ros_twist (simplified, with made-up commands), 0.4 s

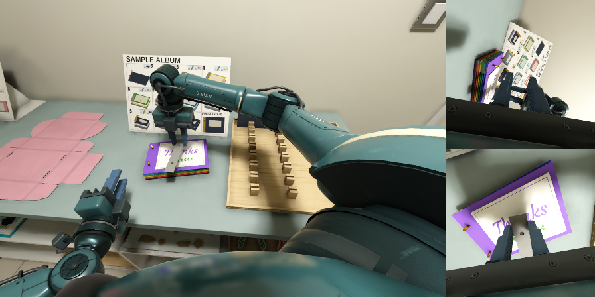R 544 -194 86, -2 1 -100, -66 -75 1, 27. L 472 5 114, 88 -47 -9, 12 2 99, 26. Base. Head -36 44. Camera 96 -48 487, 58 -42 -70, -59 -81 0

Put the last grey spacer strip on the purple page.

right_twist: {linear: {x: 0.147, y: 0.101, z: -0.022}, angular: {x: 0.00, y: -0.01, z: 0.44}}
right_gripper: {position: 0.019}
left_twist: {linear: {x: 0.000, y: 0.000, z: 0.000}, angular: {x: 0.00, y: 0.00, z: 0.00}}
left_gripper: {position: 0.026}
cmd_vel: {linear: {x: 0.000, y: 0.000}, angular: {z: 0.000}}
head: {pan: 0.00, tilt: 0.00}
